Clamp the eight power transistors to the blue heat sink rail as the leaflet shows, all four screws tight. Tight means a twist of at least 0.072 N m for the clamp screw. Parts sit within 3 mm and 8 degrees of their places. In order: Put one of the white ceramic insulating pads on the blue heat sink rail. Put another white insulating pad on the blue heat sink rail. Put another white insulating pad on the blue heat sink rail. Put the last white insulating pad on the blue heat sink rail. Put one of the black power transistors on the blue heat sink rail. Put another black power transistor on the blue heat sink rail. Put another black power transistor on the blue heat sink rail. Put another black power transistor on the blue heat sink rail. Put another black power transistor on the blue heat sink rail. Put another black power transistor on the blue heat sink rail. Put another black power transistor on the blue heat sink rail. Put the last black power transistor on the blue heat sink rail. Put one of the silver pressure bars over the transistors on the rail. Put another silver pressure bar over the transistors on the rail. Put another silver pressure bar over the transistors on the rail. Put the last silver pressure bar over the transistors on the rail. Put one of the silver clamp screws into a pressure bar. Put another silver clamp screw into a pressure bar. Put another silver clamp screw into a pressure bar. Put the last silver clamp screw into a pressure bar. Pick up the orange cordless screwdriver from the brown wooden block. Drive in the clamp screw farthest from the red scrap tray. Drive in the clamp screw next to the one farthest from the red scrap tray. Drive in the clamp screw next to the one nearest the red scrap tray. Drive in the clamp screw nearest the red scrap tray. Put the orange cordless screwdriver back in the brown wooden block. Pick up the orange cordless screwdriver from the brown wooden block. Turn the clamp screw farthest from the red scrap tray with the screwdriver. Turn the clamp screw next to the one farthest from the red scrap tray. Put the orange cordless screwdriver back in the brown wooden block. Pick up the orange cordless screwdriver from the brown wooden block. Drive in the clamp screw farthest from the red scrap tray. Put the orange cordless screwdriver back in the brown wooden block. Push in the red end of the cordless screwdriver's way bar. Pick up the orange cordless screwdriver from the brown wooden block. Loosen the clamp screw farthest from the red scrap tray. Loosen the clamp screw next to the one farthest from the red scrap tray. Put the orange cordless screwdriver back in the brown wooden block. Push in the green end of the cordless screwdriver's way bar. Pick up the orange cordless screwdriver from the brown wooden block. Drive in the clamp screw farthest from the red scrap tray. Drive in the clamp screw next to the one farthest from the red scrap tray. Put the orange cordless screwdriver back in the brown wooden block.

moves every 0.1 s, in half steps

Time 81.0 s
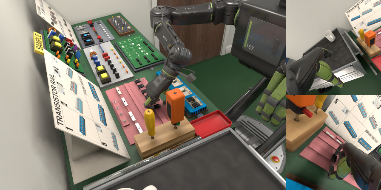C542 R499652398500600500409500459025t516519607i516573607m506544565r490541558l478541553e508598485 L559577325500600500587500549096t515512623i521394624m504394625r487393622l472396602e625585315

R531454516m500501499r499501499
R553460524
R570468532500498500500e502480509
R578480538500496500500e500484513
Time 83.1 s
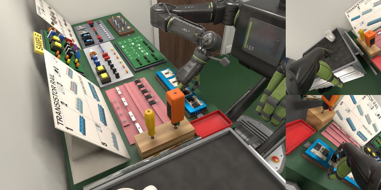C542 R529649412500600500411500455025t517519607i516573607m506545564r490542557l478541552e508596487 L559577325500600500587500549096t515512623i521394624m504394625r487393622l472396602e625585315

hold
hold
Rt500503499i501497500
Rt500501500i500499500
R502498501t500499500i500501500
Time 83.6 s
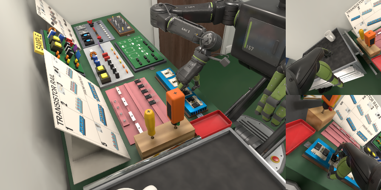C542 R529650412500600500411500455025t517519607i517574608m506545564r490542557l478541552e508596487 L559577325500600500587500549096t515512623i521394624m504394625r487393622l472396602e625585315

Rt499497501i499503500
Rt499497501
Rt500498500i500503500m500499502r500499502l500500501
Rm500499505r500499504l501498503
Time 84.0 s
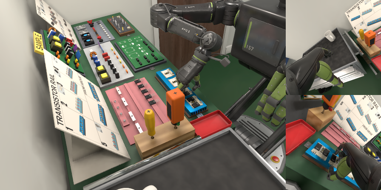C542 R530649412500600500411500455030t516516608i516577608m506544565r490541559l478541553e508596486 L559577325500600500587500549096t515512623i521394624m504394625r487393622l472396602e625585315

Rm500499507
Rm500500506l501498503
R499496502m500500505r500500502l500500502
R501494502r500500502l500500502
